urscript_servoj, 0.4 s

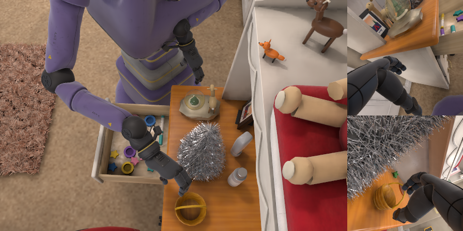R joints 20 43 -18 96 8 -35 15, 597 -399 870, 51 -29 -81, 85 28 44, 52, tips 17 7 106, 26 74 107, 7 74 107. L joints 22 10 -81 105 -15 -92 80, 279 -25 720, -8 0 -100, -100 0 8, 83, tips 17 11 104, 26 -92 107, 7 -92 107. Torso joints 342. Camera 700 -488 1657, -31 27 -91, 67 75 0
servoj([0.3410, 0.7462, -0.3218, 1.6822, 0.1420, -0.6123, 0.2666]) # right
rq_move(95) # right
set_thumb([0.017, 0.007, 0.106]) # right
set_index([0.026, 0.074, 0.107]) # right
set_middle([0.007, 0.074, 0.107]) # right
servoj([0.3796, 0.1700, -1.4152, 1.8302, -0.2650, -1.6140, 1.4000]) # left
rq_move(0) # left
set_thumb([0.017, 0.011, 0.104]) # left
set_index([0.026, -0.092, 0.107]) # left
set_middle([0.007, -0.092, 0.107]) # left
set_torso([0.342])

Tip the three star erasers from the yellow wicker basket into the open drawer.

servoj([0.2333, 0.8490, -0.2473, 1.8102, 0.1876, -0.6361, 0.3007]) # right
rq_move(70) # right
set_thumb([0.017, 0.002, 0.106]) # right
set_index([0.026, 0.078, 0.107]) # right
set_middle([0.007, 0.077, 0.107]) # right
